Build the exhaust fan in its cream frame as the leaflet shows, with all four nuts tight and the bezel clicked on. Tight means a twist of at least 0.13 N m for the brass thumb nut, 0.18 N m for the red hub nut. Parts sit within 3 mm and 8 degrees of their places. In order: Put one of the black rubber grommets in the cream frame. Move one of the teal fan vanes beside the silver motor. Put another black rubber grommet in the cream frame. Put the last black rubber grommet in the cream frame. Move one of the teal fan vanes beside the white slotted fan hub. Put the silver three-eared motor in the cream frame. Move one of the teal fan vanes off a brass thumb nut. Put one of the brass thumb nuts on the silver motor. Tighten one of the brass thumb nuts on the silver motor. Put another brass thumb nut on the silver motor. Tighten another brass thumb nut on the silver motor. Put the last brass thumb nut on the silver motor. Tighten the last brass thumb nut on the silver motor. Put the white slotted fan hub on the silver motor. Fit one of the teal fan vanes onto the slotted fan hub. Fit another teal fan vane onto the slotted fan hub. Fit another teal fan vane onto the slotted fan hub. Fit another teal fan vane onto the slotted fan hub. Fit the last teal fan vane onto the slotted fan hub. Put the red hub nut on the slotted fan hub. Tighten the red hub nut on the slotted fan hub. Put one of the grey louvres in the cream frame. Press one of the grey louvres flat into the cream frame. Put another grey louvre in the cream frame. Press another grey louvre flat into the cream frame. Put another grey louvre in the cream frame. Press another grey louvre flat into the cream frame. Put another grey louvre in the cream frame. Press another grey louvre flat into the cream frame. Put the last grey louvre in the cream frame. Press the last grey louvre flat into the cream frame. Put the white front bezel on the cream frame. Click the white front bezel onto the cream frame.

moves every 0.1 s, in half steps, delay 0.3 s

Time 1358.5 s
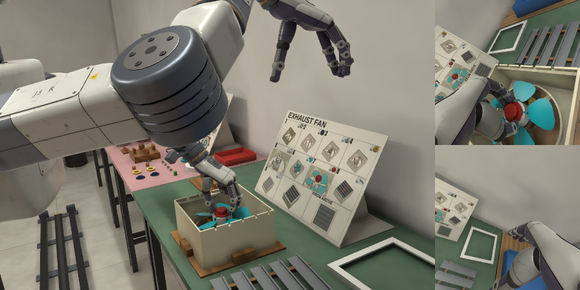C518 R539525422500600500598500519096t515488623i521606624m504606625r487607622l472604602e489517349 L493616476499600499402499520034t515477624i524429625m506429625r490460566l479461560e433541553

L498500499502384501500
L498500499502414501500e549534436
L498502499502456501500
hold
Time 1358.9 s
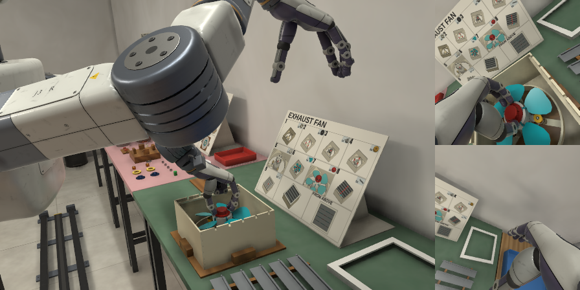C518 R539525421500600500598500519096t515488623i521606624m504606625r487607622l472604602e489517349 L494615476501600499416500445034t515477624i524429625m506429625r490460566l479461560e444550542

hold
hold
Lt500496500i500504500m500505500
hold
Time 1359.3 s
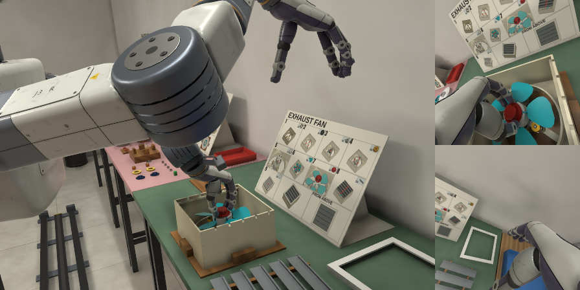C518 R539525421500600500598500519096t515488623i521606624m504606625r487607622l472604602e489517349 L493616476501600500436500423034t515477624i524429625m506429625r490460566l479461560e450555534

Lt500496500i500504500m500505500
L500500500t500496500i500504500m500506500
Lt500501500i500504500m500501499
Li500504500
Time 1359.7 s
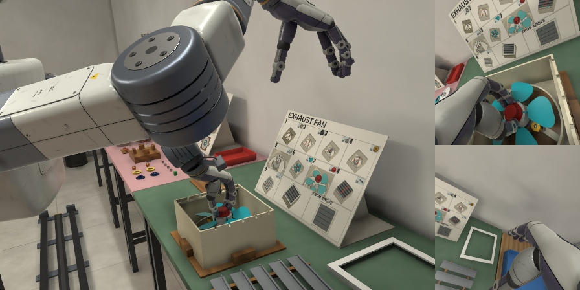C518 R539525421500600500598500519096t515488623i521606624m504606625r487607622l472604602e489517349 L493616476500600500436500423028t515475624i524432625m506432626r490460566l479461560e450554534

L500502500498506501500t500499500i499500500m500503499
L500500500498526501500t500493499i499502499m500505499r500500499l500499499
L500500500500554500500t501488497i499504498m500508498r500500497l501500497
L500500500500588500500t501485496i499506498m499509497
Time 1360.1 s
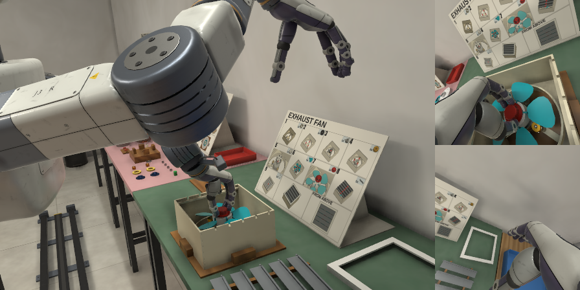C518 R539525422500600500598500519096t515488623i521606624m504606625r487607622l472604602e489517349 L494616476500600500436500424027t515475624i524436625m507433625r490460566l479461560e450554534

L500500500500612500500t501485496r500500497l501500497e436454572
L500500500500624500500r500500497l501500497
L500500500500622500500i499507499m500509497e435444560
L500500500498614501500r500500497l500500498
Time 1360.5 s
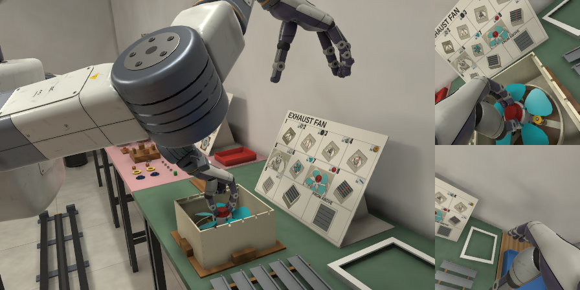C518 R539525421500600500598500519096t515488623i521606624m504606625r487607622l472604602e489517348 L494616476500600500410500457025t516473624i524435625m506433626r490460563l479461557e446551540

L500502500498604501500r500500497l500500498
L500502500498586499500e490444511
L500502500498566499500r500499498l500499498
L501500502498552501500e521436484
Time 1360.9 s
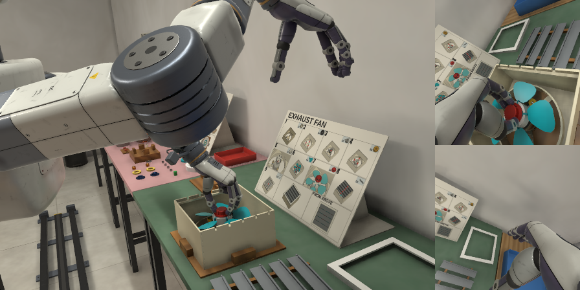C518 R539525422500600500598500519096t515488623i521606624m504606625r487607622l472604602e489517348 L494616475499600501406499534024t516473624i523435626m506433626r490460560l479461554e434541552

L501500502501548502500
L502500501502546499500r499499499l500499499e519472485
L502502501502548499500e502522499
L502502501500554500500e494558508
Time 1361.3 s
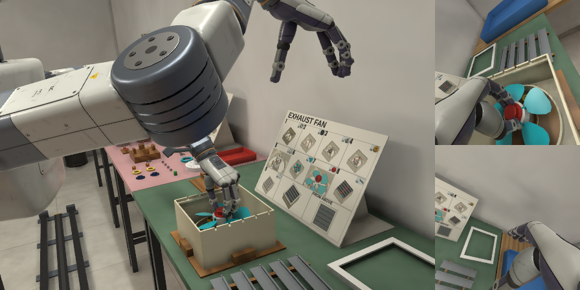C518 R539525422500600500598500519096t515488623i521606624m504606625r487607622l472604602e489517348 L494616475500600499431501572024t516473624i524435626m506433626r491459558l479460552e434530553

L501502502500562500500i499506498r500499499l500499499
L501500502500564500500
L501502502502576501500
L501502502502596501500e546538461
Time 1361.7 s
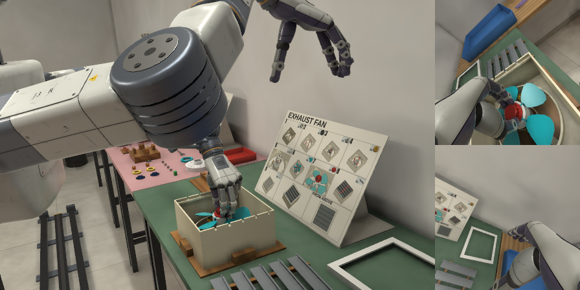C518 R539525421500600500598500519096t515488623i521606624m504606625r487607622l472604602e489517349 L494616475500600500459500591024t517473624i524436626m506433626r490459557l478459551e435531552

L500502500502616499500
L500502500500626500500e578518426
L500502500502628499500
L500502500502626501500e578502410
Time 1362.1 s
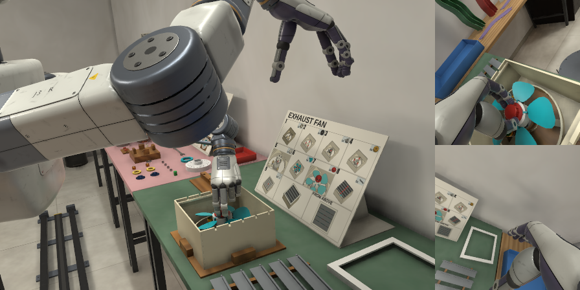C518 R539525421500600500598500519096t515488623i521606624m504606625r487607622l472604602e489517349 L494616475500600500513500599024t517473624i524435626m506433626r490458556l478458551e439540548

L500502500504628501500
L501502502504628499500e558492415
L501502502502606499500
L501502502502562499500
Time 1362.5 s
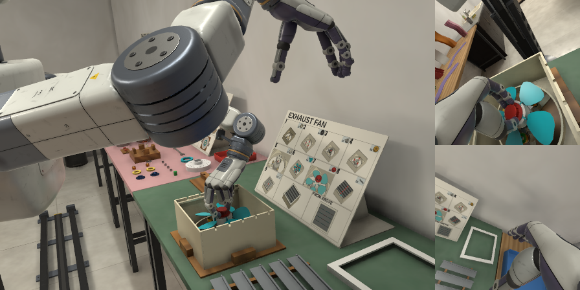C518 R539525422500600500598500519096t515488623i521606624m504606625r487607622l472604602e489517349 L493616475500600499583501555024t517473624i524435626m506433626r490458556l478458551e453542534

hold
hold
hold
Lr500499500
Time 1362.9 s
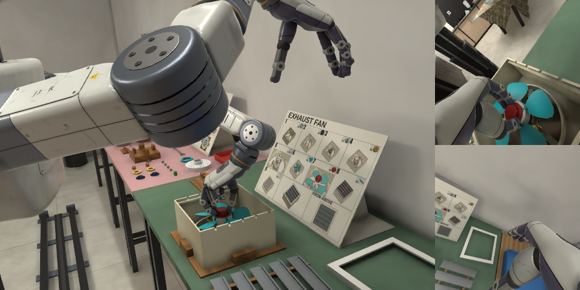C518 R539525421500600500598500519096t515488623i521606624m504606625r487607622l472604602e489517349 L493616475500600499600500500024t517473624i524435626m506433626r490458556l478458551e462541522

L502502499502500499500t499490497i499504498m500507497r500500501l500501501
Lt498498499i500499499m500501498r500501504l501501503
Lt498503500i500495500m501497499r500502508l501503506
Lt498505501i500495501m501497500l501501505
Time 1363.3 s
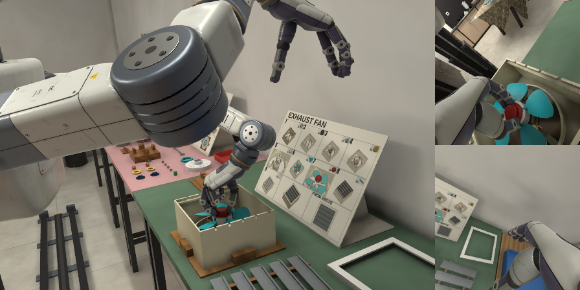C518 R539525421500600500598500519096t515488623i521606624m504606625r487607622l472604602e489517348 L493616475500600499600500500024t517473624i524435625m506433626r490458556l478458551e462541521

L500500500t498505501i500494501m501497500l500501503
Lr500500502l500500502
L500500500500492500500t499502500i500499500r500500502l500500502
L500500500500480500500t500500499i500501500
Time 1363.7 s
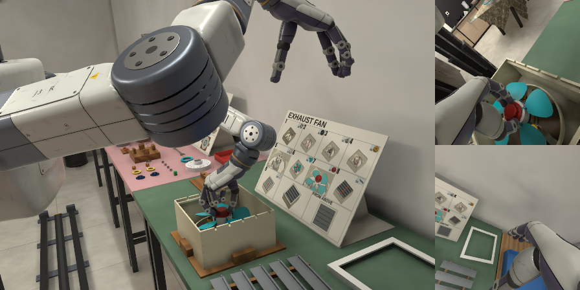C518 R539525422500600500598500519096t515488623i521606624m504606625r487607622l472604602e489517348 L493616475500600500600500500031t516476624i524430626m507430625r490460564l479461556e462541521

L500500500500446500500t500499500m500501500l500500502e481502532
L501500502500412500500
L502500501500390500500e452506570
L502500501498386501500
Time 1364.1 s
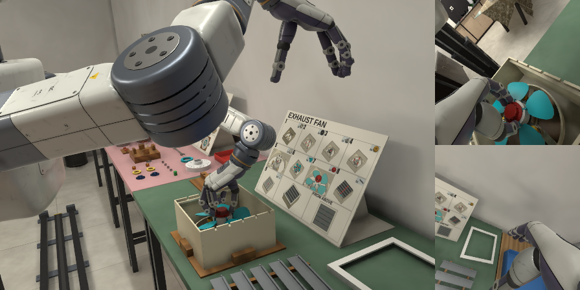C518 R539525421500600500598500519096t515488623i521606624m504606625r487607622l472604602e489517348 L493616475500600500600500509035t515478624i524429626m507429625r490460566l478461559e461542522

L501498502498382501500e434496581
L501500502498382501500
L501498502499382498500e426482575
L500500500499384498500
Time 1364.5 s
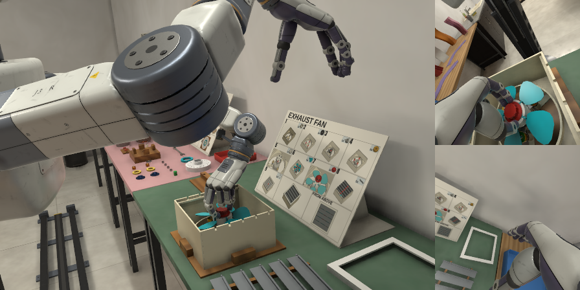C518 R539525422500600500598500519096t515488623i521606624m504606625r487607622l472604602e489517348 L494616475500600500569500572033t515477625i524429626m507429625r490460566l478461560e454543533

L500498500498398499500e446466547
L502498499498412499500
Re500498500 L502500499499424498500i500500499e483442515
L500500500499432498500
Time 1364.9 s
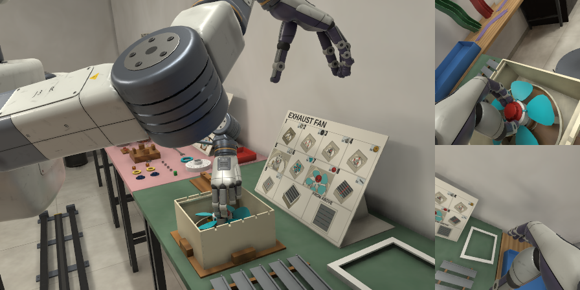C518 R539525422500600500598500519096t515488623i521606624m504606625r487607622l472604602e489517349 L494616476500600501498499600033t515477625i524429626m507429625r490460566l478461560e440540547

L498498501498440501500e496460501
L498500499498446501500e493490504
L498500499498448501500i500500501
L498500501500444500500
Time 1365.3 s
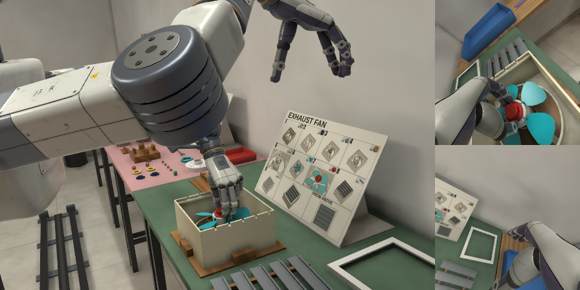C518 R539525421500600500598500519096t515488623i521606624m504606625r487607622l472604602e489517349 L494616476500600501450500587033t515477625i524429625m507429625r490460566l478461560e436530551

L501500502500432500500
L502500501500422500500
L502500501500410500500
L502500499500396500500e534552471
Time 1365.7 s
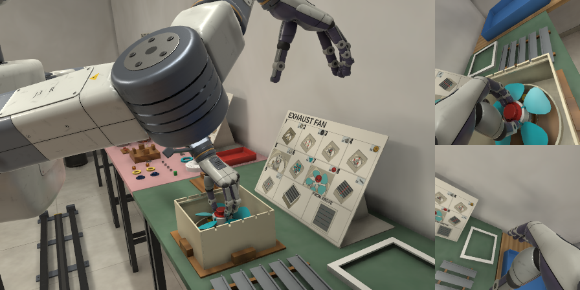C518 R539525422500600500598500519096t515488623i521606624m504606625r487607622l472604602e489517349 L493616476499600500422499563033t515477625i524429626m507429625r490460566l478461560e433531553

L502500499502386499500
L502500499502382499500
L499502498502382499500e574548425
L498502499502384499500
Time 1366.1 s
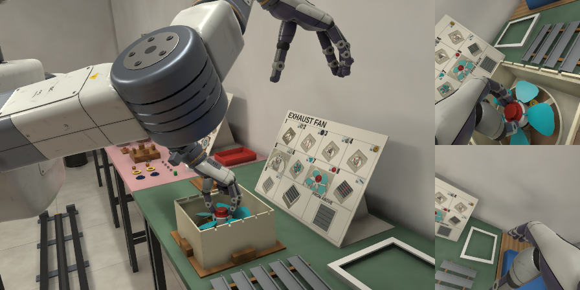C518 R539525422500600500598500519096t515488623i521606624m504606625r487607622l472604602e489517349 L493616476499600499400499505033t515477625i524429626m507429625r490460566l478461560e434543552

L498500499502408501500
L498500499502450501500
L500500500501482502500
hold
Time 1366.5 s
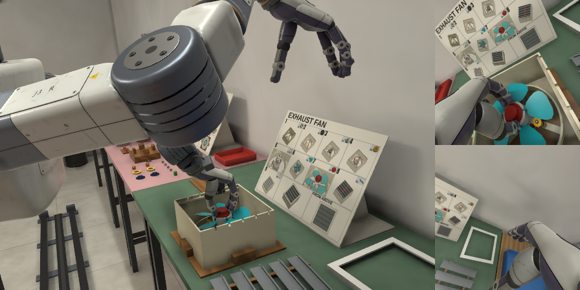C518 R539525421500600500598500519096t515488623i521606624m504606625r487607622l472604602e489517349 L494616476501600499426500433033t515477625i524429626m507429625r490460566l478461560e447552539

hold
Lt500494500i500507500m500505500
hold
Lt500494500i500507500m500505500
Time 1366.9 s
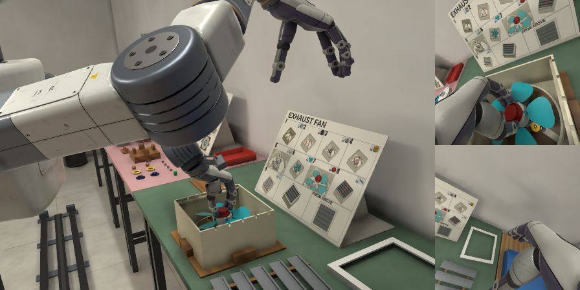C518 R539525422500600500598500519096t515488623i521606624m504606625r487607622l472604602e489517349 L494616476500600499436500423033t515477625i524429626m507429625r490460566l478461560e450555534

Lt500499500i500507500m499500500
Li500507499
Lt501490497i499505498m499505498l501500499
L498504499500504500500t502482495i498508497m500508497r500500497l501500497
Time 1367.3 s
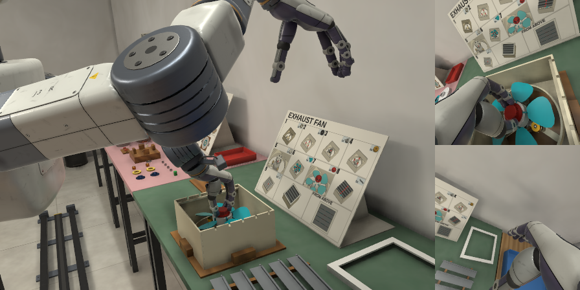C518 R539525421500600500598500519096t515488623i521606624m504606625r487607622l472604602e489517348 L494616476500600499436500423026t515474625i524435626m507432626r490460566l478461560e450555534

L498502499500522500500t502476493i498511496m500511496e493484514
L500502500501546502500r500500497l501500497
L500502500501572502500r500500497l501500497
L500502500500588500500e451466558
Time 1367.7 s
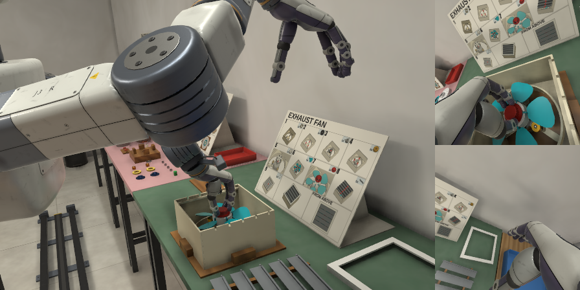C518 R539525421500600500598500519096t515488623i521606624m504606625r487607622l472604602e489517348 L494616476501600500434500425024t515473625i524436626m506432626r490460564l479461558e450555534

L500502500500596500500r500500497l500500498
L500502500498598501500t503478493r500500497l500500498e441456559
L501502502498598501500
L501502502498598501500r500499498l500499498
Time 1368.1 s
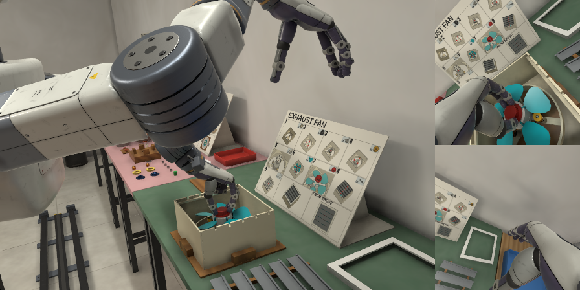C518 R539525421500600500598500519096t515488623i521606624m504606625r487607622l472604602e489517348 L494616476500600500407500464024t514472625i524436626m506432626r490460561l479461555e444550542

L500502500500596500500
L500502500500592500500e490442511
Re500498500 L500502500500576500500t502478493r499499499l500499499e511428495
L500502500500560500500
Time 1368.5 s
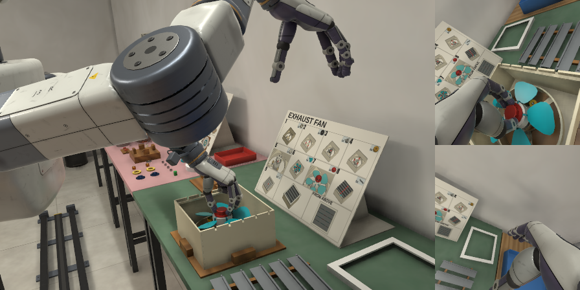C518 R539525421500600500598500519096t515488623i521606624m504606625r487607622l472604602e489517348 L494616476500600500404500529024t515473625i524436626m506432626r490459558l479460552e434542552

L501502502500550500500
L502502501501546502500r500499499l500499499e522460482
L503502503501546502500e509502494
L502502501502550499500e494548508
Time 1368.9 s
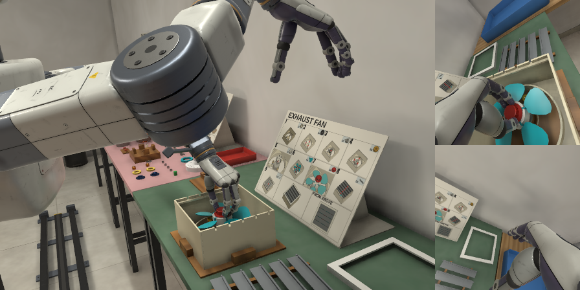C518 R539525421500600500598500519096t515488623i521606624m504606625r487607622l472604602e489517348 L494616475500600500430500571024t515472625i524436626m506432626r490458557l478459551e434530552

Re500498500 L502502501500556500500e490570509
L501502502500562500500
L501502502500574500500
L501502502502588499500
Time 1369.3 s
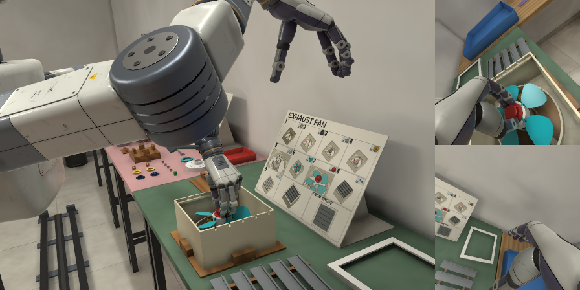C518 R539525421500600500598500519096t515488623i521606624m504606625r487607622l472604602e489517348 L494616475500600500456500590024t516473625i524436626m506432626r490458556l478458551e436529551

L500502500502596499500
L500502500502600499500e562518445
L500502500502600499500
L500502500502600501500
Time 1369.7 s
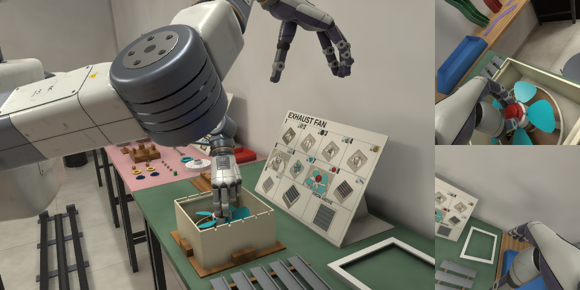C518 R539525421500600500598500519096t515488623i521606624m504606625r487607622l472604602e488517348 L494616475500600500506500600024t517472625i524435626m506432626r490458556l478458551e438540549

L500502500502598501500e559506431
L500502500502598499500
L501502502502600499500e550490431
L501502502502592499500e544482437
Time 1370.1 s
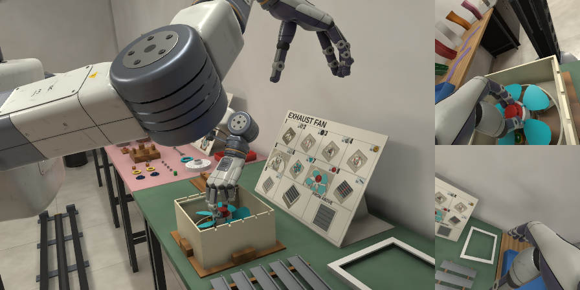C518 R539525422500600500598500519096t515488623i521606624m504606625r487607622l472604602e489516348 L493616475500600499566500575023t521473625i524436626m506433626r490458556l478458551e450543538

L502502501502560499500
L501502504
L500502500502506499500
hold
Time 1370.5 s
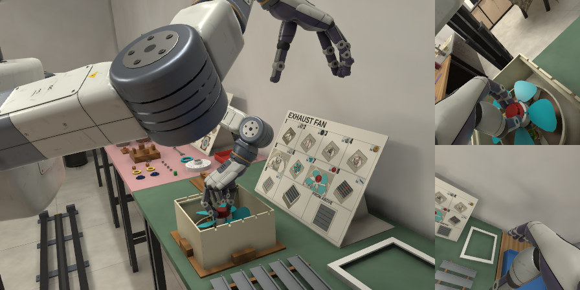C518 R539525421500600500598500519096t515488623i521606624m504606625r487607622l472604602e489516348 L493616475500600499597500523021t523472625i524435626m506436624r490458556l478458551e459541526

Lt496480493m500506498r500499500
Lt496482494i498510496m500504498l500500501
Lt494492498i499503499m500499500r500500503l501502503
Lt492503499i499496499m501494501r500504506l501503505
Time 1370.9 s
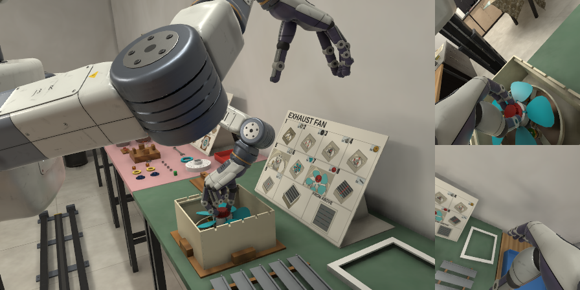C518 R539525422500600500598500519096t515488623i521606624m504606625r487607622l472604602e489517348 L493616475500600499598500517020t523471625i524436626m506437624r490458556l478458551e461541524

Lt492506500i500494500m501493501r500502505l501502507
Lt493507500i500493500m501493501l500501506
Lt496505500i500496500m500494501r500500502
Lt499502500i500499500r500500502
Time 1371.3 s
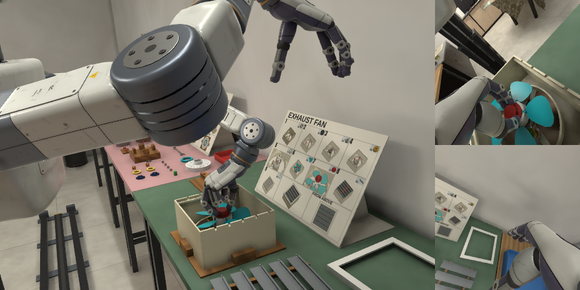C518 R539525422500600500598500519096t515488623i521606624m504606625r487607622l472604602e489517348 L493616475500600500599500517024t518473624i523434625m506434624r490460560l479461555e461541523

Lt501500500m499500500r500500502
Lm500501500r500500502
Lt501499500r500500502
L500500500500496500500m500501500r500500502
L500500500500486500500
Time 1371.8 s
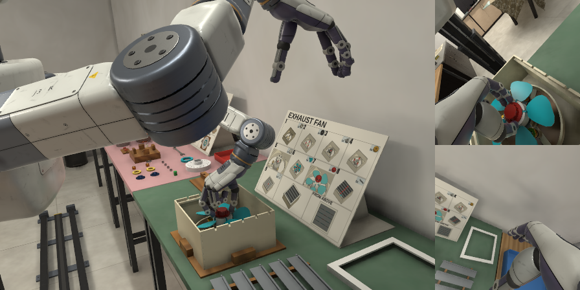C518 R539525422500600500598500519096t515488623i521606624m504606625r487607622l472604602e489517348 L493616475500600500599500517035t514478624i524429626m506428625r490460564l478461559e461541523

L500500500500456500500
L502500501500420500500e467504550
L503500503500392500500
L503498503498382501500e440494580
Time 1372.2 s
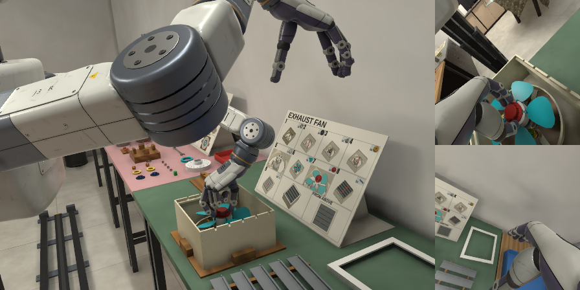C518 R539525421500600500598500519096t515488623i521606624m504606625r487607622l472604602e489517348 L493616475500600500597500523034t515477624i524429626m506429625r490460566l478461559e460541524

L501500502498382501500
L501498502498380501500
L500498500499382498500e429480568
L501498502499386498500e438460555
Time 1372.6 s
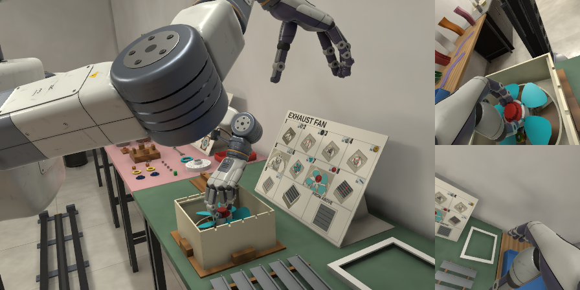C518 R539525422500600500598500519096t515488623i521606624m504606625r487607622l472604602e489516348 L494616475500600500567500574034t515477624i524429626m506429625r490460566l478461559e452541536

L500498500498400499500e461444535
L500498500498424499500
L500498500499444498500
L500500500500452500500
